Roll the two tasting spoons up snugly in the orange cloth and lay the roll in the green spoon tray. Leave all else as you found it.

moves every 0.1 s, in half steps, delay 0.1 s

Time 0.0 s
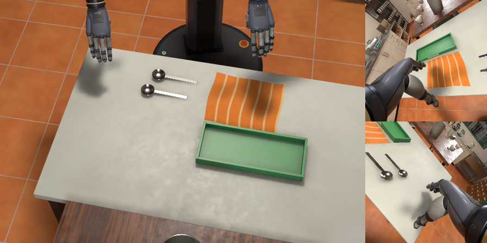C557 R435874568500600500514500401096t515488623i521606624m504606625r487607622l472604602e399872648 L552855557500600500486500599096t515512623i521394624m504394625r487393622l472396602e621827611

hold
Rm500498500
Ri498500500m500481499r500489501l500498501
Ri496500500m500456485r500458494l502476507
Ri495500500m502445462r502437467l506446496
Rm502459456r503450448l507439468
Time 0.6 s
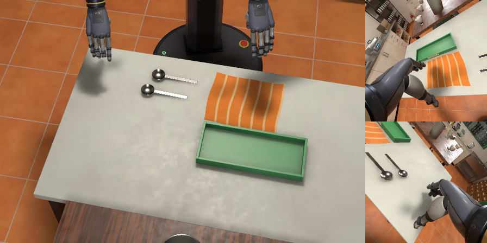C557 R435874568500600500514500401080t515488623i517606624m504561609r488562613l474576609e399872648 L552855557500600500486500599096t515512623i521394624m504394625r487393622l472396602e621827611

Ri498500500m502483469l505462455
Rl501489465
Rm500499494l500500486
Rm500500496r500501495l501500495
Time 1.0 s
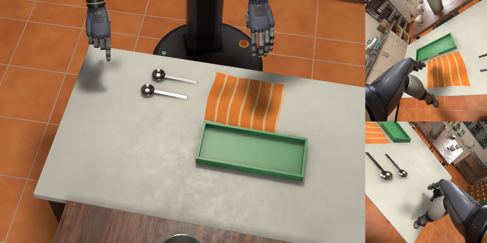C557 R435874568500600500514500401072t515488623i515605624m506544577r490540571l478538563e399872648 L552855557500600500486500599096t515512623i521394624m504394625r487393622l472396602e621827611

Rl501501497 Lm500502500
Rl500501497 Li498500500m500519499r500511501l500502501
Rr500500499l500501499 Li496500500m500544485r500542494l502524507
Li495500500m501555462r502563467l506554496
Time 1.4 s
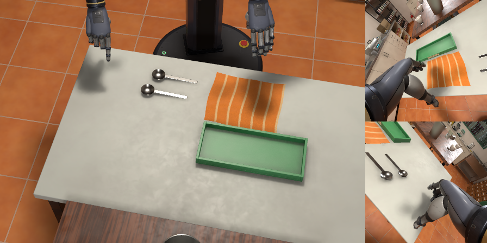C557 R435874568500600500514500401072t515488623i515605624m506544575r490541566l479539560e399872648 L552855557500600500486500599096t515512623i520394624m504407625r487401622l472398603e621827611

Lm502540456r503550448l507561468
Li498500500r502523457l505538455
Lm501504488l501510466
Lm501501494l500499484
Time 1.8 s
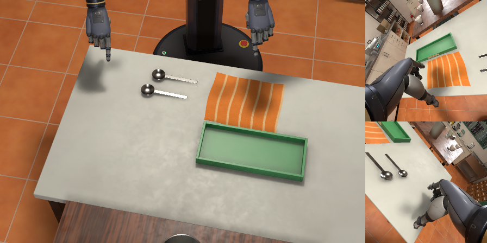C557 R435874568500600500514500401072t515488623i515605624m506544575r490541566l479539560e399872648 L552855557500600500486500599072t515512623i516395624m506456580r490461572l479463570e621827611

Lm500500495r500500498
Lr500499496l501500497 B503500494
B511500480
R498500499 Lr500500498 B522499461
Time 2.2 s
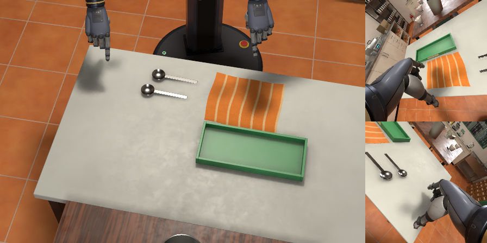C557 R434874569500600500513500401072t515488623i515606624m506544575r490541566l479539560e399872648 L551854556500600500487500599072t515512623i515394624m506456574r490460568l479461560e621827610

R496504495 L495504492r500500499 B530499447
R496506495 B534498442
B532498443
L500498504 B527499452
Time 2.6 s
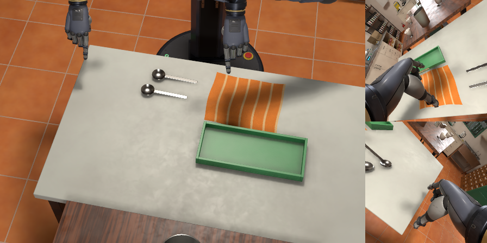C557 R416874571500600500497500400072t515488623i515606624m506544575r490541566l479539560e395873655 L529855539500600500503500600072t515512623i515394624m506456574r490460566l479461560e609828585

B518499470
L504496505 B508500487
R504496500 L507498504
hold
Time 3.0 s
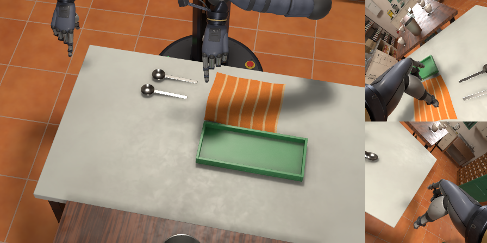C557 R407874574500600500490500401072t515488623i515606624m506544575r490541566l479539560e392873660 L517855533500600500511500599072t515512623i515394624m506456574r490460566l479461560e598827569

R502498501 L502498501
hold
hold
hold
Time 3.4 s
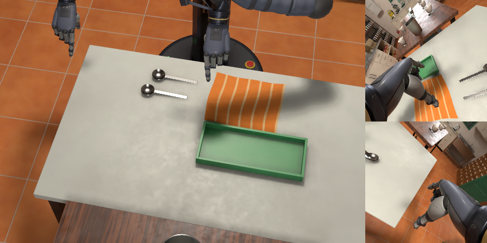C557 R408874573500600500490500401072t515488623i515606624m506544575r490541566l479539560e392872660 L518855533500600500511500599072t515512623i515394624m506456574r490460566l479461560e599827569

hold
hold
R501502498
R506504494501500498500
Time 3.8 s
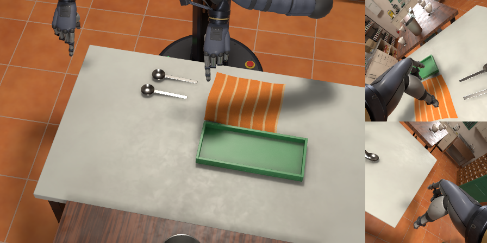C557 R408874574500600500490500401072t515488623i515606624m506544575r490541566l479539560e392872660 L518855534500600500511500599072t515512623i515394624m506456574r490460566l479461560e599827569

R515506490500502496500
R524508484500502493500e504508481
R529512478501502491500e506512474
R537514473502502489500e507510469
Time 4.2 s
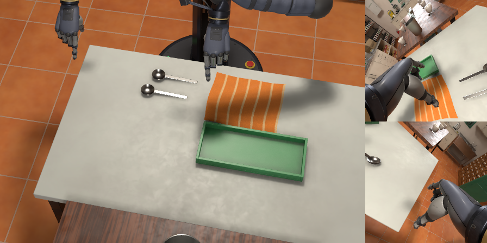C557 R412876571504600500489501401072t515488623i515606624m506544575r490541566l479539560e393873658 L518855534500600500511500599072t515512623i515394624m506456574r490460566l479461560e599828569

R543514470502502489500e509508466
R551514465502500489500e509508461
R559514463502500489500e510506455
R567512461502502489500e511504451
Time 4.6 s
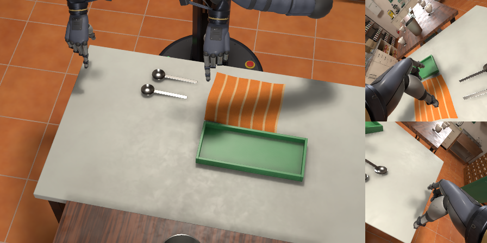C557 R424879563513599503488504401072t515488623i515606624m506544575r490541566l479539560e395875648 L518855534500600500511500599072t515512623i515394624m506456574r490460566l479461560e599827569

R573510459502502489500e513502447
R577510460502500492500e513494443
R582508460503500495500e512490440
R582504463502500497500e513484438
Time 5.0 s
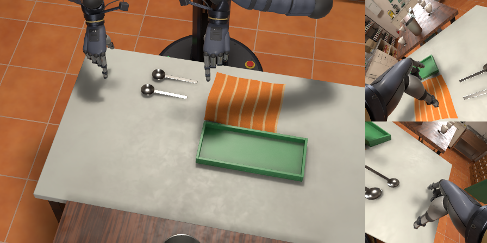C557 R438881556518598505488507401072t515488623i515606624m506544575r490541566l479539560e397875638 L518855534500600500511500599072t515512623i515394624m506456574r490460566l479461560e599827569

R583504466502500497500e515480439
R580502471501500498500e518474439
R576502473501500503500e517470440
R570502476500500504500e514462445
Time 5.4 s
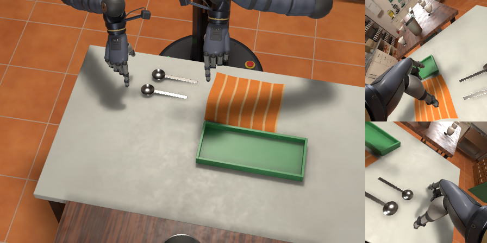C557 R456882549519598507488509401072t515488623i515606624m506544575r490541566l479539560e401870625 L518855534500600500511500599072t515512623i515394624m506456574r490460566l479461560e599827569

R563502479499502506500e514460448
R554502483498502508500e517458452
R546502485497504510500e517458456
R538502487496504511500e513456463
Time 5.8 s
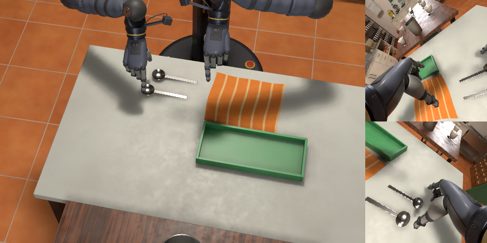C557 R469883544513599506486507401072t515488623i515606624m506544575r490541566l479539560e404862613 L518855533500600500511500599072t515512623i515394624m506456574r490460566l479461560e599828569

R530502488496504511500e512460468
R523502488497504510500e512460472
R517502491497504510500e512464477
R511502493497502510500e508468482
